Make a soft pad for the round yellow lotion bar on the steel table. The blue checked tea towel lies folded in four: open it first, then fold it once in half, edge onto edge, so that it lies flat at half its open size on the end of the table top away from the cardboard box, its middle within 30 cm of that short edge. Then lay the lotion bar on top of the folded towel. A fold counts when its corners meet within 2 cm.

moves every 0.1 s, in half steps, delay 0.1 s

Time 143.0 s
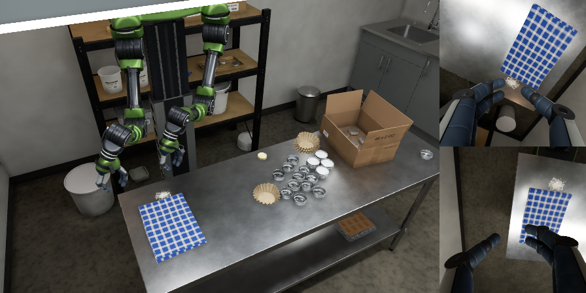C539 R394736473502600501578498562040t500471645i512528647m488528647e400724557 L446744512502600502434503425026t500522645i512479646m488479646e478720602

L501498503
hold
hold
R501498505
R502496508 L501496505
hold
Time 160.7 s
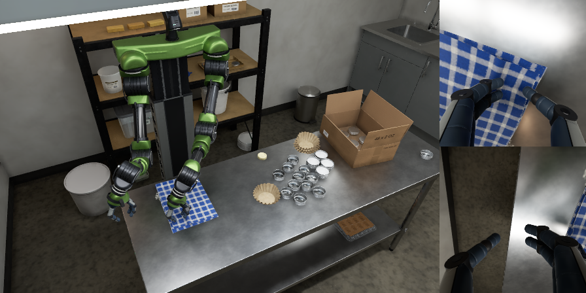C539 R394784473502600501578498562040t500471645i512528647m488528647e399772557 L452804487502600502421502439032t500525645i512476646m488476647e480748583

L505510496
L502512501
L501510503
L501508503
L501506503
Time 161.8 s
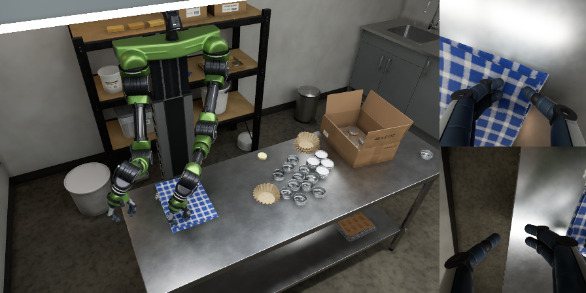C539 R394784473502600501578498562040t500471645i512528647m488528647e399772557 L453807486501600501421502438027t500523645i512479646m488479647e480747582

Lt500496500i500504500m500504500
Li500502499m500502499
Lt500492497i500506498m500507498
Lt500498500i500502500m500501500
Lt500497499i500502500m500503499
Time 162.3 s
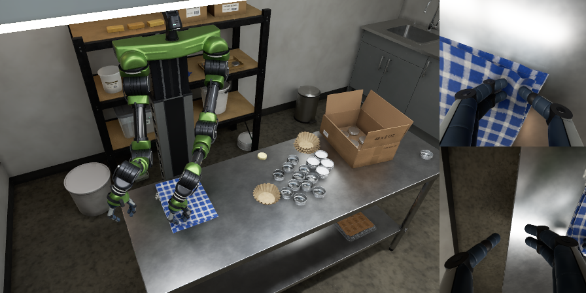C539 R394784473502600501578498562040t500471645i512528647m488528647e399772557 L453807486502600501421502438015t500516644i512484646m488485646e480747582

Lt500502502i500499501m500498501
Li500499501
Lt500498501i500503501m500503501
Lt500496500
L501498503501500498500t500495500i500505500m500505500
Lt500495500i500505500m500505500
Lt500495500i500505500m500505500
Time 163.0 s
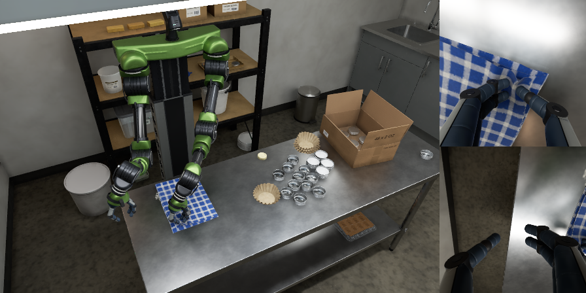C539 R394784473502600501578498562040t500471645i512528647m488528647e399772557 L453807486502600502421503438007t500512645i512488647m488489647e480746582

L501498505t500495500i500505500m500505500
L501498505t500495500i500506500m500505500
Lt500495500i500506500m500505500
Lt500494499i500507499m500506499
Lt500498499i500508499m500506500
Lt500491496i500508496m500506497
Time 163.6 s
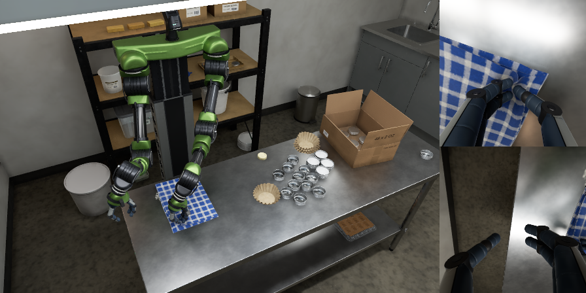C539 R394784473502600501578498562040t500471645i512528647m488528647e399772557 L453807486502600502421503438000t500509647i512492648m488494647e480746582

Lt500485493i500512494m500510495
Lt500480490i500515492m500513493
hold
L502496504
L508478507498502499500
L517454510495504497500
L528422512492508498500
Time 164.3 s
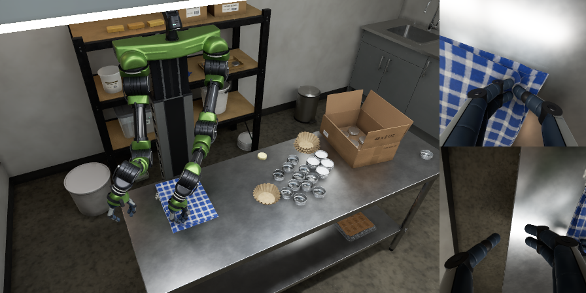C539 R394784473502600501578498562040t500471645i512528647m488528647e399772557 L453806486503600502421503439000t500509647i512494648m488494647e480748583

L536400517490508497500
L543386519489510496500
L546380521490510494500
L551380519490510494500
L556384520490510494500
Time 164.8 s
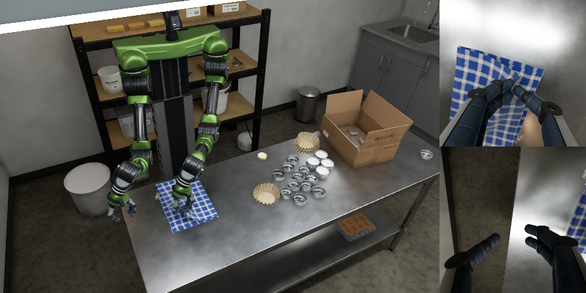C539 R394784473502600501578498562040t500471645i512528647m488528647e399772557 L461785489505600494417501444000t500509646i512494647m488494647e484752585

L566390519489510496500
L574394521489510496500
L581400521489510496500
L588404520489510496500
L594412522489510496500
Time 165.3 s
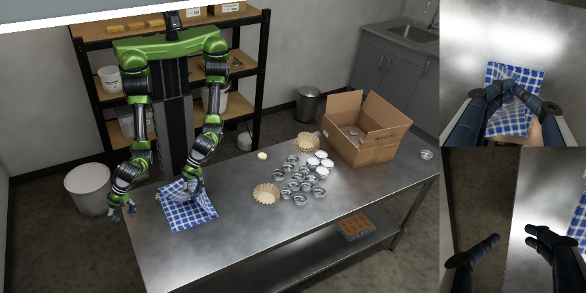C539 R394784473502600501578498562040t500471645i512528647m488528647e399772557 L475763493508599485413499450000t500509646i512494647m488494647e490752584

L600416520489510496500
L603422522489508496500
L606426522489508496500
L608428523487508495500
L609430521486508496500
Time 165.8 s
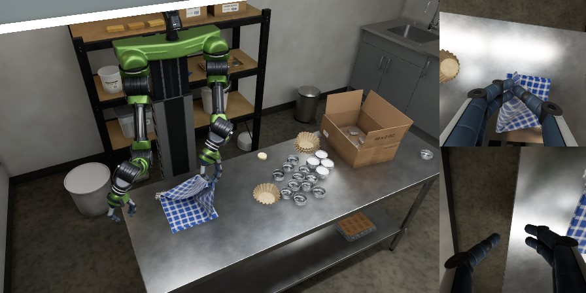C539 R394784473502600501578498562040t500471645i512528647m488528647e399772557 L493748496509597477411498455000t500509646i512494647m488494647e499750583

L609430521485508498500
L606432522485506498500
L591442520487506499500
L571452517489504498500
L545470511
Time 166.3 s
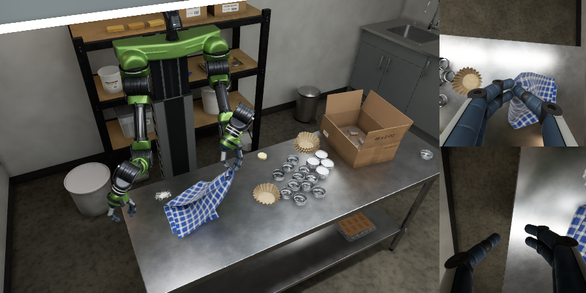C539 R394784473502600501578498562040t500471645i512528647m488528647e399772557 L514734499510594466408495460000t500509646i512494647m488494647e512746583

hold
L507494504498500499500
hold
hold
hold
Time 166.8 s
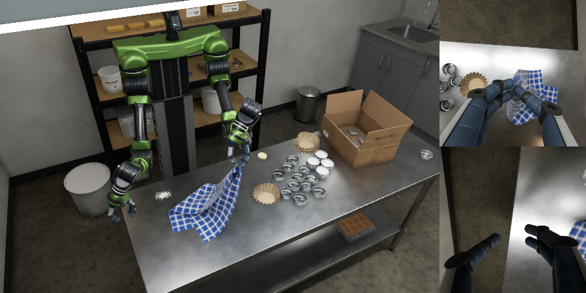C539 R394784473502600501578498562040t500471645i512528647m488528647e399772557 L520731500510592463408495462000t500509646i512494647m488494647e515745583

hold
hold
hold
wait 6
R525500501 L499504509499502502500
R553502497500498500500 L499512513
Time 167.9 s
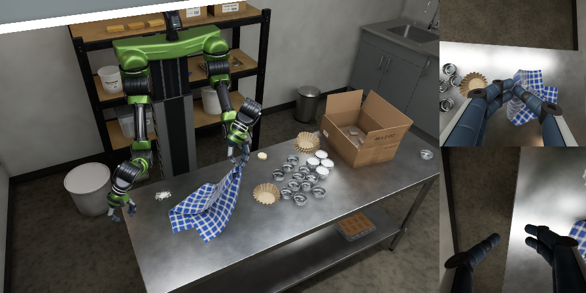C539 R394784473502600501578498562040t500471645i512528647m488528647e400772557 L520731500510592463408495462000t500509646i512494647m488494647e515745583

R588504493498496499500 L497520521498504503500
R614504489498496499500 L496526526497506505500
R629506487498494499500 L495530527497508505500
R637508486 L494532529497508505500
R638508487498494499500 L494532529498508503500
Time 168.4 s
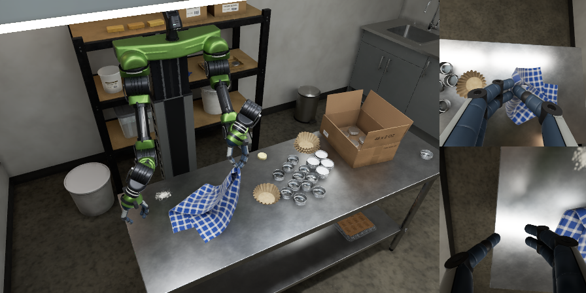C539 R414785471502600501576498565040t500471645i512528647m488528647e409770556 L519735504506592461407492465000t500509646i512494647m488494647e516751587

R638508487498494499500 L493532531498508503500
R638508487 L491532530498508503500
R637508486499494497500 L491532530498508503500
R637508486 L491534530498508503500
R637508486497494498500 L491532530498508503500
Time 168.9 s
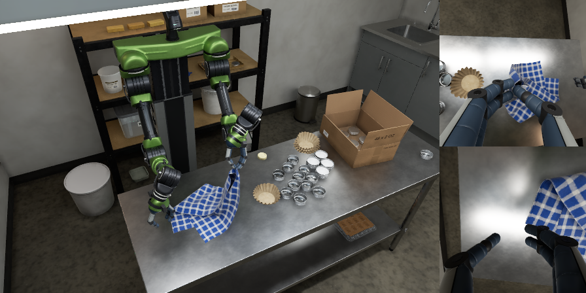C539 R442787468503600501574498567040t500471645i512528647m488528647e422763552 L517742510502591459405489471000t500509646i512494647m488494647e515758593

R637508486497494498500 L491532530498508503500
R638508487 L491532530498508503500
R638506487499494497500 L494532529
R634506487499494497500 L492532528499506502500
R614504489 L493528524499506502500
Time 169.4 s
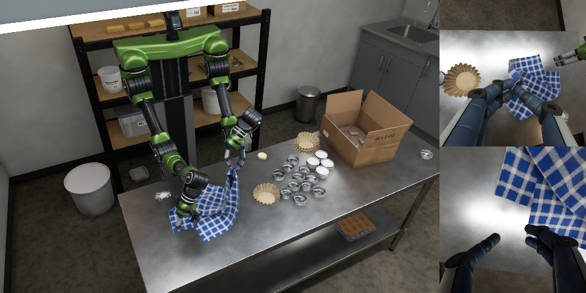C539 R471790465503600500571498570040t500471645i512528647m488528647e437750548 L516749515498591458404487476000t500509646i512494647m488494647e514765599

R588504493 L493522519499506502500
R553502497498498499500 L495512513
hold
R508498502 L497500505
hold
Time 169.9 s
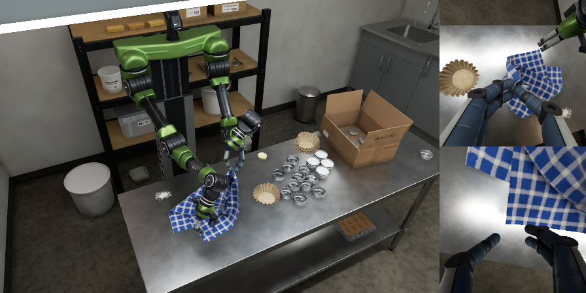C539 R486791463504600500570498572040t500471645i512528647m488528647e444740546 L515753518496590458403486479000t500509646i512494647m488494647e514767602

hold
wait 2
R496498502
R495498501 L499498502498500499500
hold
hold
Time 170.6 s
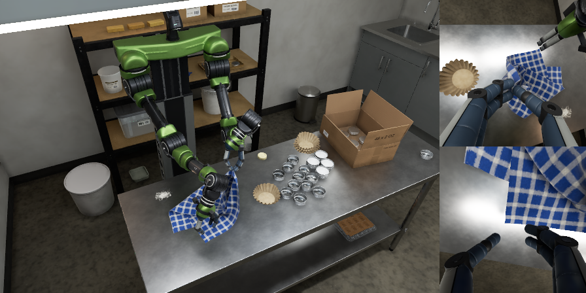C539 R486790463504600500570498572040t500471645i512528647m488528647e444740546 L515753518496590457403486479000t500509646i512494647m488494647e514767602

hold
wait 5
R507528516
R514556527
R517576534
R516572528
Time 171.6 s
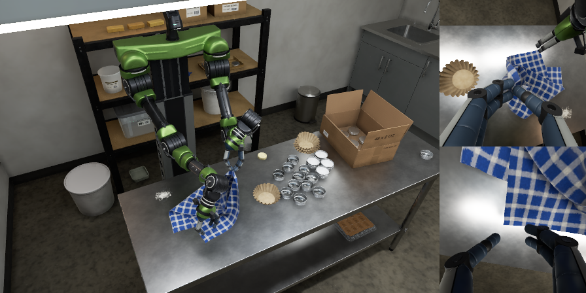C539 R487794465504600500570498572040t500471645i512528647m488528647e444742547 L515753518496590457403486479000t500509646i512494647m488494647e514767602

R511562521
R505552515
R501538510
R500524504
R498512503
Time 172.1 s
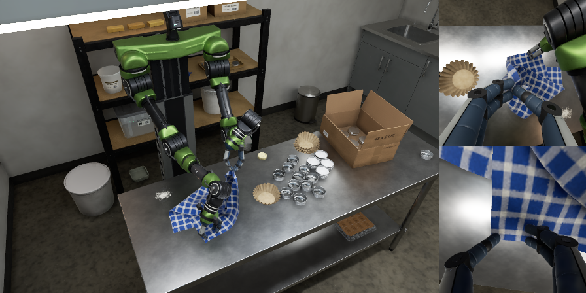C539 R489807468504600500570498572040t500471645i512528647m488528647e445744549 L515753518496590457403486479000t500509646i512494647m488494647e514767602

hold
hold
Rt500500501
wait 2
R498508503
R498510503
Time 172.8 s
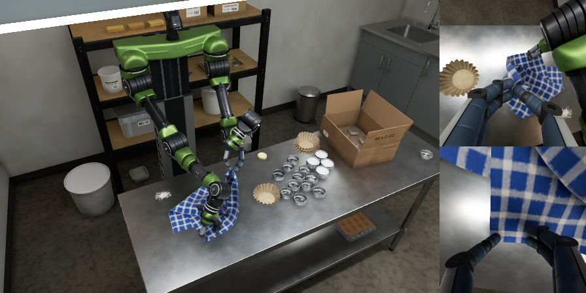C539 R489808468503600499570498572039t500471645i512528647m488528647e445743549 L515753518496590457403486479000t500509646i512494647m488494647e514767602

hold
Rt500499501
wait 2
Rt500505500i500495500m500495500
R497510505502500497500
Ri500495500m500495500
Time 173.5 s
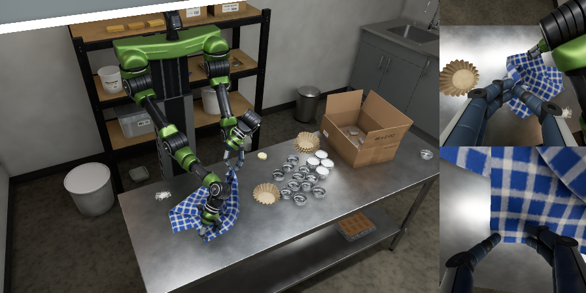C539 R489808468503600498570499572035t500473645i512526647m488526647e445743549 L515753518496590457403486479000t500509646i512494647m488494647e514767602

R497510505505500496500t500504500i500495500m500495500
Rt500504500i500495500m500495500
Ri500495500m500495500
Rt500503501i500495500m500495500
R496510507504500498500t500503501i500495500m500495500
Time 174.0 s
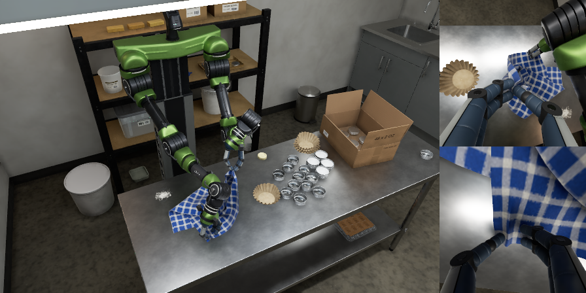C539 R489808468505600499570497572022t500480644i512519646m488518647e445743548 L515753518496590457403486479000t500509646i512494647m488494647e514767602

Ri500495500m500495500
Rt500503501i500495500m500495500
Rt500503501i500495500m500495500
R497510505i500495500m500495500
Rt500503501i500495500m500495500
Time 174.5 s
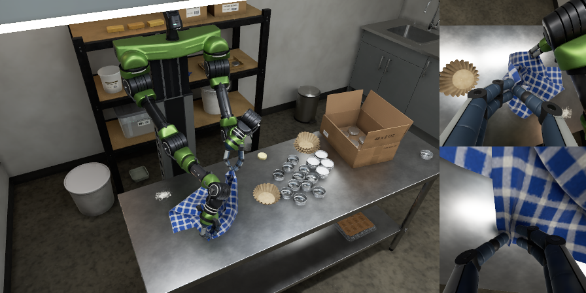C539 R489808468505600500570496571008t500486644i512512646m488511647e445743548 L515753518496590457403486479000t500509646i512494647m488494647e514767602

Rt500502501i500495500m500495500
Rt500502501i500495500m500494500
Rt500503501i500495500m500494500
Rt500498501i500495500m500494499
Ri500495500m500497499
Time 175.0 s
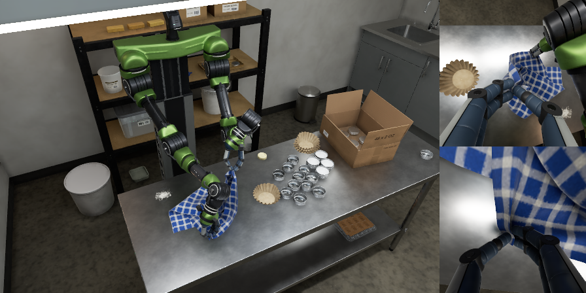C539 R489808468506600500570496571000t500489645i512506647m488506648e445742548 L515753518496590457403486479000t500509646i512494647m488494647e514767602

Rt500501499i500499499m500496498
Rt500507497i500496497m500492496
Rt500513495i500492496m500489495
Rt500515494i500490495m500487494
Rm500487494
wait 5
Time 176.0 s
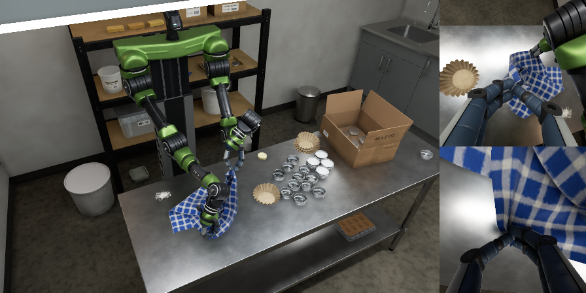C539 R489808468506600501570495572000t500491644i512503646m488504647e445743548 L515753518496590457403486479000t500509646i512494647m488494647e514767602

hold
R493504503500500500500 L500496500
R483484497497500498500 L503482495494502494500
R471456487491502495500 L509466489487502487500
R453414474487502490500 L516444481476502478500
R439380466482504487500 L520428475470502473500
R431362463481506484500 L525420471465502469500
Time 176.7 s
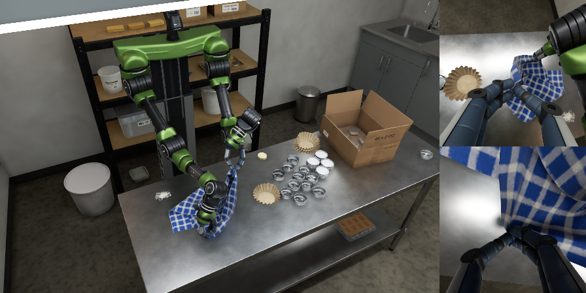C539 R485800465510599496570496571000t500492644i512503646m488504647e439750550 L517747516503586450402492481000t500509646i512494647m488494647e514765600

R431354463479506485500 L527422467466502468500
R432352466479504485500 L529426464469502465500
R433352467480504486500 L528432461474502461500
R436352471480504486500 L527436458481502458500
R437350474480506486500 L526438457485504456500
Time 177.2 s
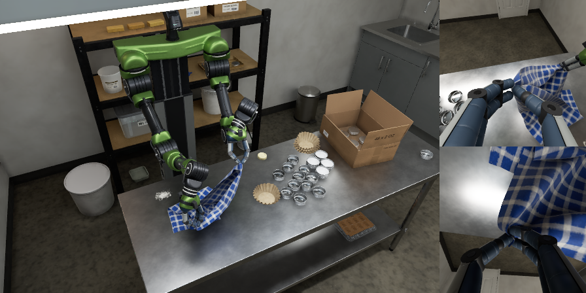C539 R471771457520596481572498569000t500492644i512503646m488504647e432752547 L523732507521571433402512482000t500508646i512494647m488494647e514760594

R439348477480506486500 L522440455487504455500
R442346479481504484500 L521442454487504455500
R446344481480504486500 L517442452490504454500
R449342484479504485500 L514442450493506454500
R454342484479506485500 L510442448497506451500
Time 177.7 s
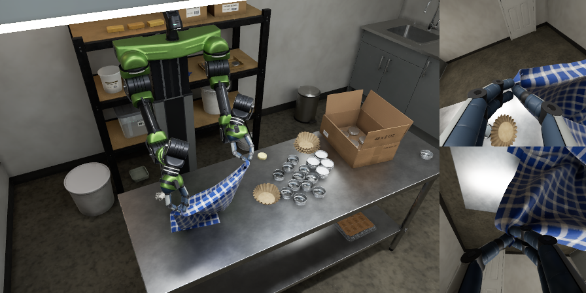C539 R460739451529590467575500567000t500492644i512503646m488504647e428745539 L528720497539555426410541483000t500508646i512494647m488495647e511752587

R457342486480506483500 L507440446499506448500
R461342484480506483500 L502430445500508446500
R465342481477504484500 L495416446499508443500i500508496
R469344470475506483500 L490392447501510440500
R473344460472506481500 L484372449503512437500
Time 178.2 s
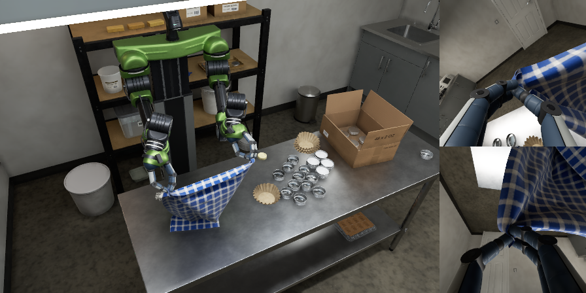C539 R452710447537581455577501564000t500492644i512503646m488504646e426734532 L530707486551540424428568487000t500507646i512500645m488494647e506744580

R476346455471506478500 L479356450505514438500
R477346453471508478500 L478350452505514438500
R477346453471508478500 L478346452505516438500
R477344453471508478500 L479346453506516440500
R478346454468506479500 L481346454506518440500
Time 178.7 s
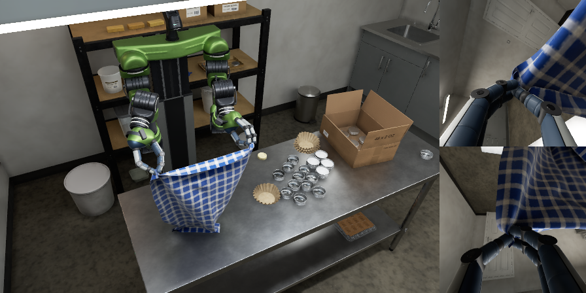C539 R447675435546563437580501559000t500492644i512503646m488504646e422712523 L526676473556516419467594496000t500506645i512500645m488494647e497718568

R477350456470506480500 L482350456506518443500
R482370464474506482500 L485370463506516452500
R487396471479506485500 L487396471504514463500
R493436484 L493436484502510478500t500484492
R497466493 L499468495
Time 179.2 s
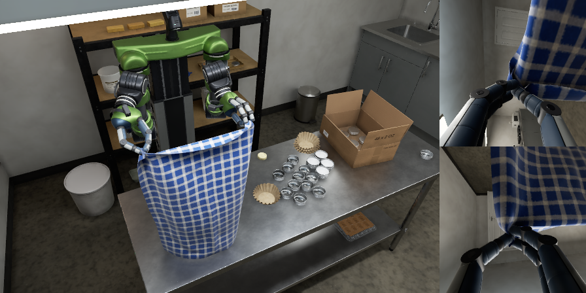C539 R443650427550546426583500556000t500492644i512503646m488504646e419698521 L522650465550502413499600502000t500506645i512500645m488494647e494699566

L502490501500502496500
R501496503498500499500 L502496504
R501498505
hold
hold
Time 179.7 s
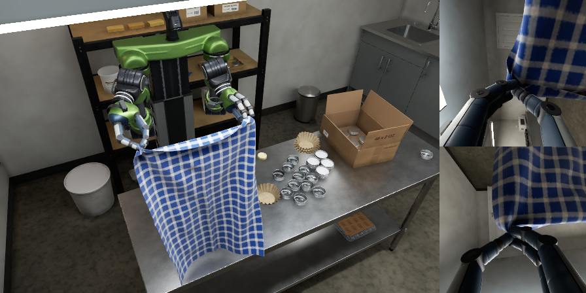C539 R443646425550542425583500556000t500492644i512503646m488504646e418696521 L522646463548500412505600503000t500506645i512500645m488494647e494696566

hold
R505496508 L503498507
hold
L503498507
hold
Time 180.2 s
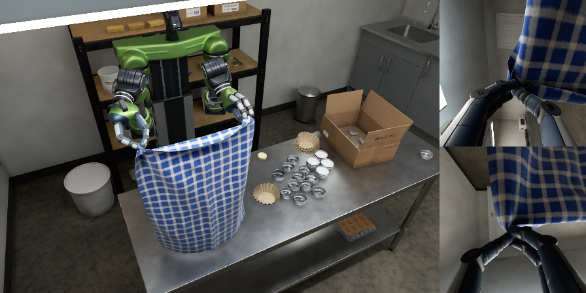C539 R443646426550542425583500556000t500492644i512503646m488504646e418696521 L522646463548500412505600503000t500506645i512500645m488494647e494696566

R501498505
hold
hold
hold
hold
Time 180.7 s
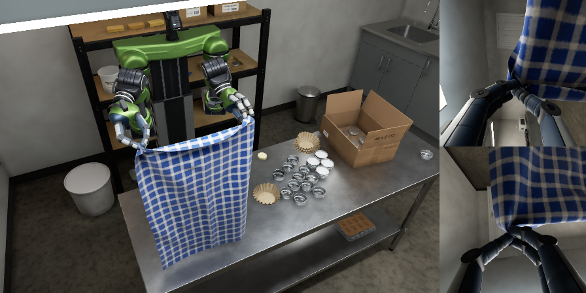C539 R443646426550542425583500556000t500492644i512503646m488504646e418696521 L522646463548500412505600503000t500506645i512500645m488494647e494696566

hold
hold
hold
hold
hold
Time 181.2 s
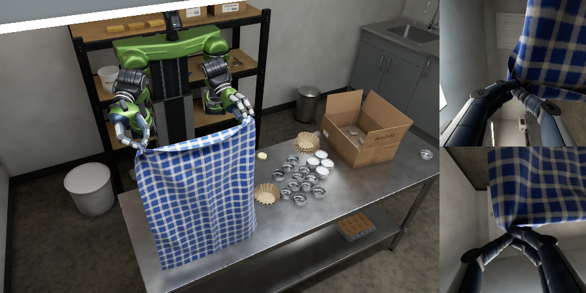C539 R443646426550542425583500556000t500492644i512503646m488504646e418696521 L522646463548500412505600503000t500506645i512500645m488494647e494696566

hold
hold
hold
hold
hold
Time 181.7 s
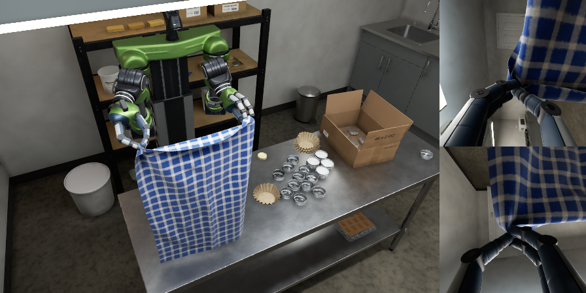C539 R443646426550542425583500556000t500492644i512503646m488504647e418696521 L522646463548500412505600503000t500506645i512500645m488494647e494696566

hold
hold
hold
hold
hold
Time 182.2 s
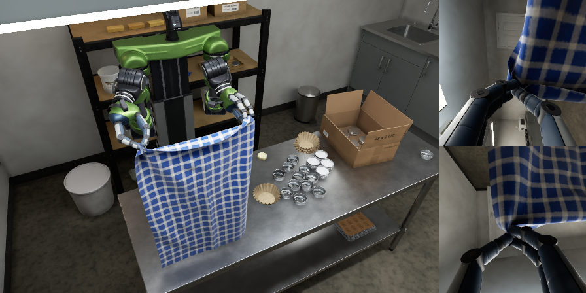C539 R443646426550542425583500556000t500492644i512503646m488504647e418696521 L522646463548500412505600503000t500506645i512500645m488494647e494696566

hold
hold
hold
hold
hold
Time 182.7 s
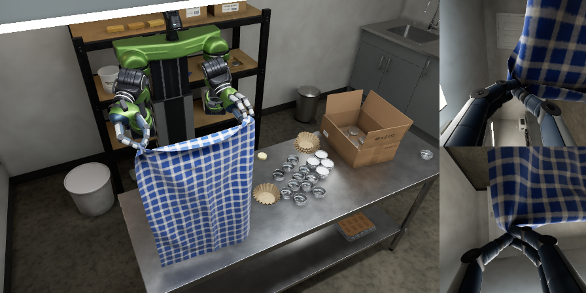C539 R443646426550542425583500556000t500492644i512503646m488504647e418696521 L522646463548500412505600503000t500506645i512500645m488494647e494696566

hold
hold
hold
hold
hold
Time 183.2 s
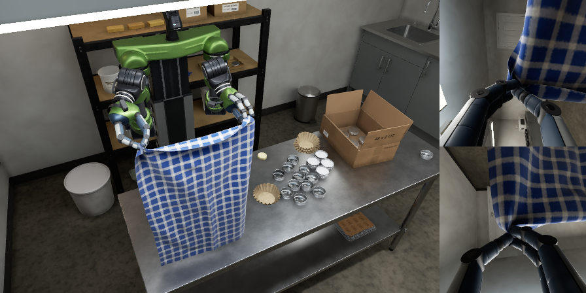C539 R443646426550542425583500556000t500492644i512503646m488504647e418696521 L522646463548500412505600503000t500506645i512500645m488494647e494696566

hold
hold
hold
hold
hold
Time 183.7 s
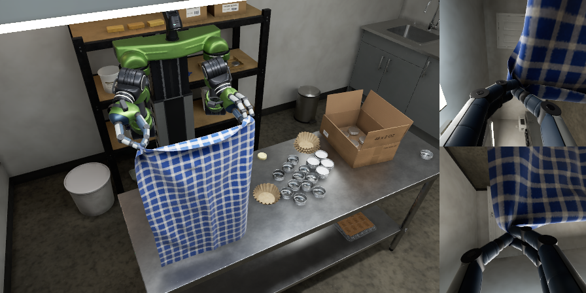C539 R443646426550542425583500556000t500492644i512503646m488504647e418696521 L522646463548500412505600503000t500506645i512500645m488494647e494696566

hold
hold
hold
hold
hold
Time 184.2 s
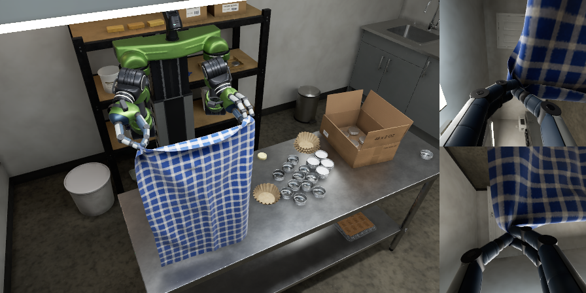C539 R443646426550542425583500556000t500492644i512503646m488504647e418696521 L522646463548500412505600503000t500506645i512500645m488494647e494696566

hold
hold
hold
hold
hold
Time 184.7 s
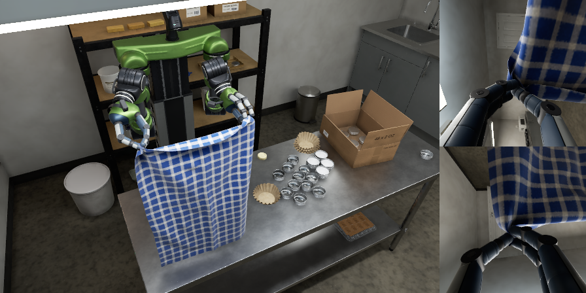C539 R443646426550542425583500556000t500492644i512503646m488504647e418696521 L522646463548500412505600503000t500506645i512500645m488494647e494696566

hold
hold
hold
hold
hold
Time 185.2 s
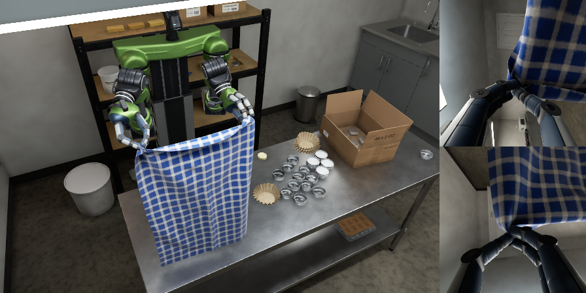C539 R443646426550542425583500556000t500492644i512503646m488504647e418696521 L522646463548500412505600503000t500506645i512500645m488494647e494696566

hold
hold
hold
hold
hold
hold
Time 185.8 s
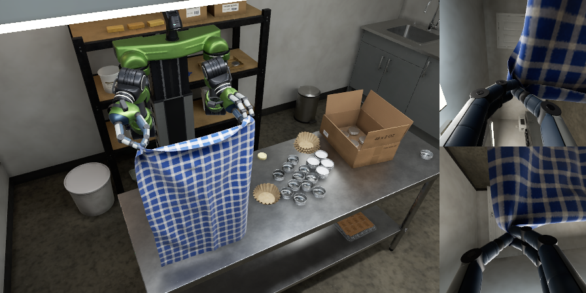C539 R443646426550542425583500556000t500492644i512503646m488504647e418696521 L522646463548500412505600503000t500506645i512500645m488494647e494696566

hold
hold
hold
hold
hold
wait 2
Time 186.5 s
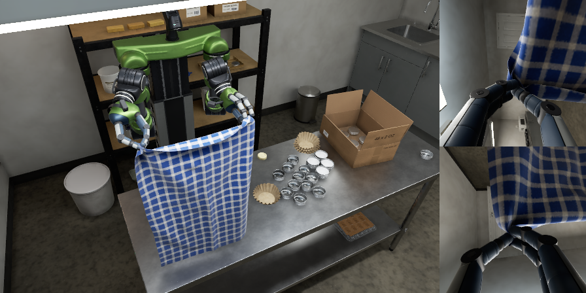C539 R443646426550542425583500556000t500492644i512503646m488504647e418696521 L522646463548500412505600503000t500506645i512500645m488494647e494696566

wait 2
R497524512502500504500 L498526515497500501500
R492554525505500508500 L492556525496500500500
R481584551510500515500 L478588552493502500500
R467600578512500519500 L467602578493502500500
R456606600514500523500 L455610602493504500500
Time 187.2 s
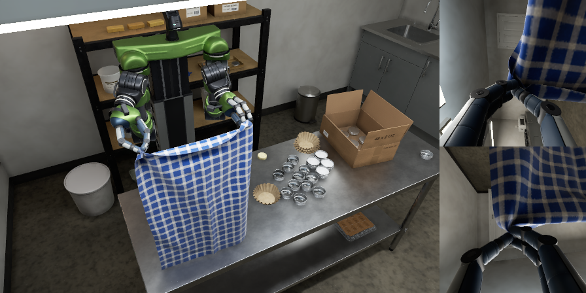C539 R441655430548547426583502555000t500492644i512503646m488504647e418707522 L520656468548498412504600500000t500506645i512500645m488494647e492713567

R451606613514500523500 L450610615491504499500
R449608616516502524500 L448610618491504499500
R452610616515502525500 L449612616493502500500
R453614614514504527500 L451616613495502501500
R455616610513504529500 L452618611498502503500
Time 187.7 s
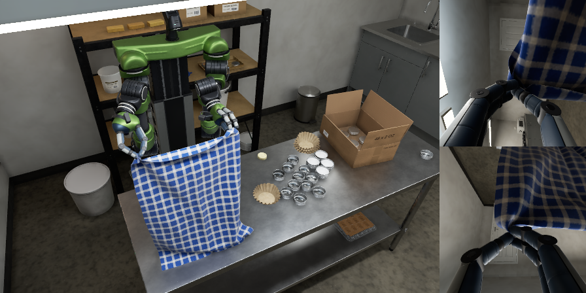C539 R431678452538561430583511555000t500492644i512503646m488504647e417730527 L509678490545493411505600494000t500506645i512500645m488494647e486745580

R455618610513504529500 L453620609498502503500
R454618608514506532500 L450620610498504503500
R453618609514506532500 L450620610498504503500
R454618608514508532500 L451620608500502504500
R456618609519510530500 L452620607503500507500
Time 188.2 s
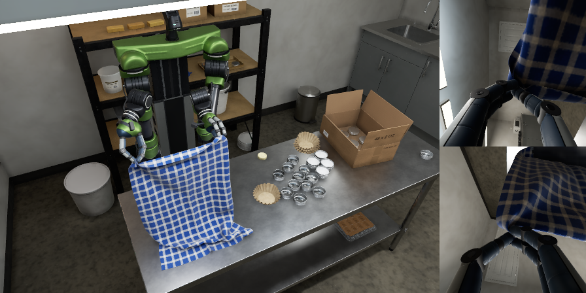C539 R420703474522572435581524553000t500492644i512503646m488504647e417752540 L498703512543492410502600493000t500506645i512500645m488494647e481770603

R455618606524512531500 L452620607509498508500
R456620604528514531500 L452618607511498509500
R456620604530514532500 L453618605513498510500
R456620604530516532500 L453618605513498510500
R456620604530516532500 L453620605513498510500
